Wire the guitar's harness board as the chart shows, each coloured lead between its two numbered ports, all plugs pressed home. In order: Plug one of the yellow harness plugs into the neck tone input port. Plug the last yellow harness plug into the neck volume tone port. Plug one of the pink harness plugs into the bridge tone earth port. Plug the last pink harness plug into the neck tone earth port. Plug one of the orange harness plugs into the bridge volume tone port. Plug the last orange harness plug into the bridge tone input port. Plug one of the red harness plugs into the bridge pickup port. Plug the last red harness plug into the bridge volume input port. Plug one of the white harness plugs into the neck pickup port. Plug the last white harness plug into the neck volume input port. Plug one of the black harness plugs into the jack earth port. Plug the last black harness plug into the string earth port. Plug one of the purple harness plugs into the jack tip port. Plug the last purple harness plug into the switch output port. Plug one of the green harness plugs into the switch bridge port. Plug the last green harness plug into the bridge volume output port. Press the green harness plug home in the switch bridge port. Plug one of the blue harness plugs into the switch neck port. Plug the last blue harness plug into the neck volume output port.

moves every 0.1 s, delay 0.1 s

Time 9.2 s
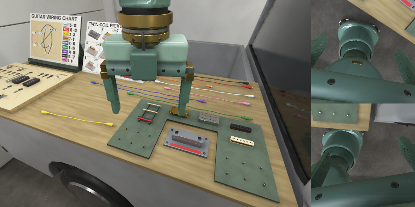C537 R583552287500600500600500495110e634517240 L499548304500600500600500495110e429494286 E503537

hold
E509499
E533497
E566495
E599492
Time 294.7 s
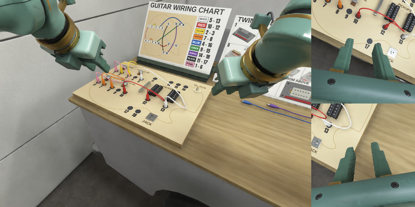C541 R544559327494582557599500511027e616510273 L465552344517579559596500473032e391521281 E500541

B476447544
B476447545
B476448544
B476448543
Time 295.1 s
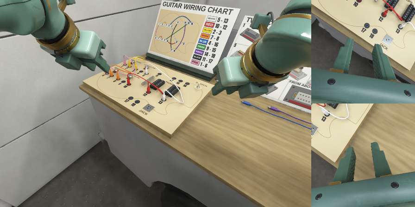C541 R544559327494582557599500511027e616510273 L465552344517579559596500473032e391521281 E500541

B477450541
B478451541
B478453540
B478454539
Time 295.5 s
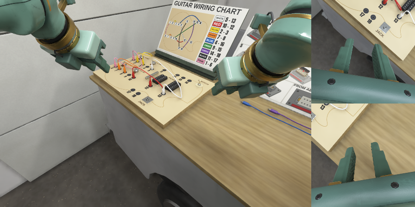C541 R544559327494582557599500511027e616510273 L465552344517579559596500473032e391521281 E500541

B480456536
B481458535
B481461533
B482463531
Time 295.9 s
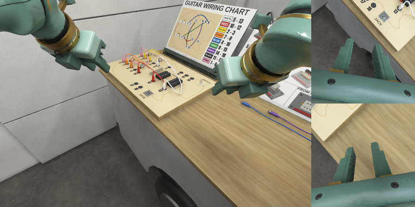C541 R544559327494582557599500511027e616510272 L465552344517579559596500473032e391521281 E500541

B484466529
B485468527
B486471524
B488475521
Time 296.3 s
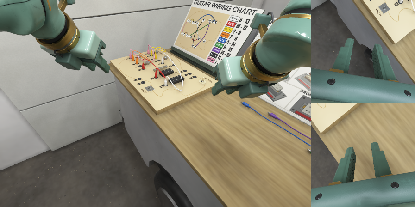C541 R544559327494582557599500511027e616510272 L465552344517579559596500473032e391521281 E500541

B489478519
B491480517
B492484513
B494487510
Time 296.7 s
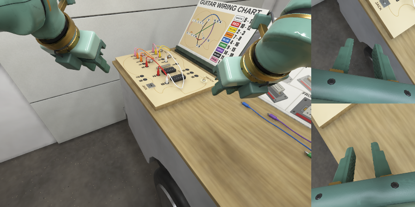C541 R544559327494582557599500511027e616510273 L465552344517579559596500473032e391521281 E500541

B496491508
B497494505
hold
hold
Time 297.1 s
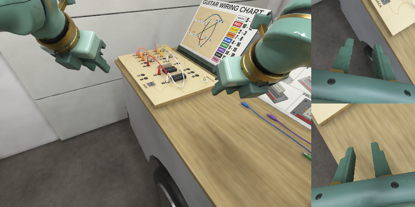C541 R544559327494582557599500511027e616510272 L465552344517579559596500473032e391521281 E500541

hold
hold
hold
hold
E491498
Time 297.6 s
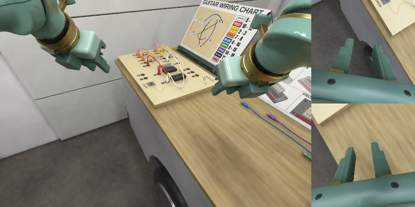C541 R544559327494582557599500511027e616510272 L465552344517579559596500473032e391521281 E500541

E467494
E434488
E404482
E387479
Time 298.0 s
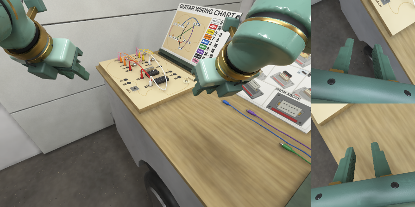C539 R527560333485582555596500527027e607511290 L447552336507579560599500489032e384522262 E491539

E390480
E411484
E445490
hold
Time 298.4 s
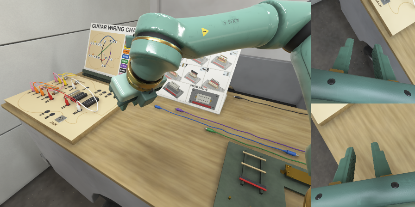C535 R480562333463582543575500566027e570513328 L406554301480579558595500533032e381524207 E465535

hold
hold
hold
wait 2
R501500500499501500500
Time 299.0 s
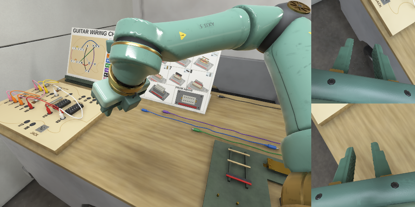C534 R474562331460582541572500570027e564513332 L402554295477579556592500538032e382524200 E462534

R502501501497502501500
R504503502494504502500
R506504502491505502500
R507505503489507502500
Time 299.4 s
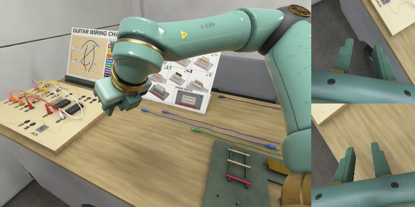C534 R475563332460584537574505567027e566515333 L402554295477579556593500538032e382524200 E462534

R508505504487509503500
R508506505486509504500
R509506505485509504500
R509506505485510504500
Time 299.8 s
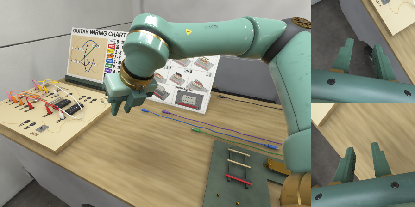C534 R478565334460588525581521554027e570520333 L402554295477579556593500538032e382524200 E462534

R509505505485511504500
R509505505486511503500
R510505505486511503500
R510504506486511504500
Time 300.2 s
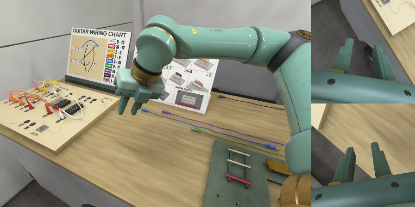C534 R482568336458590512587535534027e576525333 L402554295477579556593500538032e382524200 E462534

R510504506486511504500
R510504507486511504500
R511504507486511504500
R512503507487512504500
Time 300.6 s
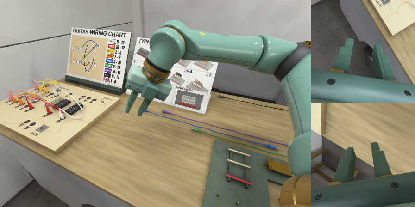C534 R486570339454589500588546510027e582530332 L402554295477579556593500538032e382524200 E462534

R512504508487512504500
R512504508487512504500
R513504509487512504500
R514504509488513504500
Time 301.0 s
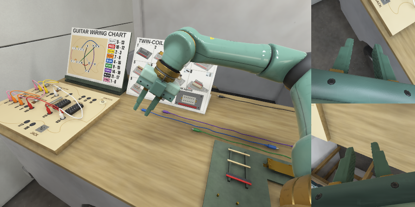C534 R491572343448585492585551485027e589535330 L402554295477579556593500538032e382524200 E462534

R515504510488513504500
R515504510488513504500
R516504511488513504500
R517505512489514504500
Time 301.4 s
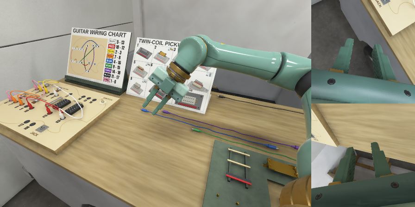C534 R498574347441580488576550459027e596539326 L402554295477579556593500538032e382524200 E462534

R517505512489514504500
R518504511489514504500
R519504512490514504500
R520505513490514504500
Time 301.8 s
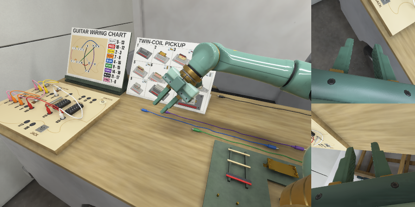C534 R505576352433574488562546436027e602542321 L402554295477579556593500538032e382524200 E462534

R521505513490515504500
R523505514490515504500
R524505514491515504500
R525505514491515503500
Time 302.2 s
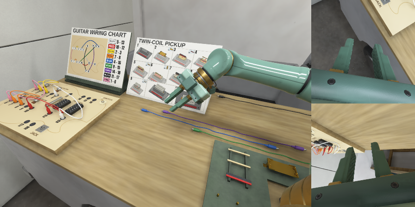C534 R515578359427568493543538418027e609545315 L402554295477579556593500538032e382524200 E462534

R527505514491516503500
R529506514491516504500
R529505515492516504500e513506484
R531505514493516503500
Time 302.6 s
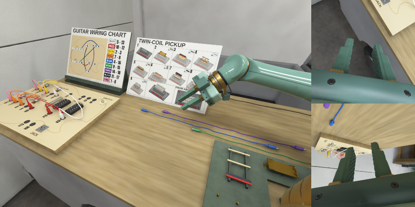C534 R527581365423563502520528406027e615546308 L402554295477579556593500538032e382524200 E462534

R532504514493516503500
R534503514493517503500e512505482
R535503513494517503500
R536503513495517503500
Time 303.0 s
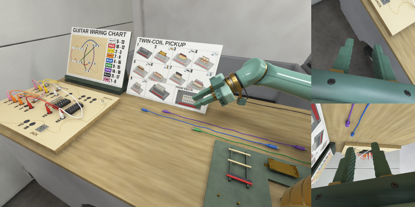C534 R541582371422560515495518402027e620548301 L402554295477579557593500538032e382524200 E462534

R538503513495517503500
R539501512495517503500e508505483
R540500512495517503500
R542499511496518503500
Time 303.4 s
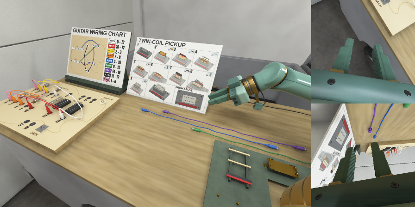C534 R558583377425558530469509405027e624550293 L402554295477579556593500538032e382524200 E462534

R544499510497518502500
R543498510497517502500e506503482
R541497511498516502500
R535499514498514502500
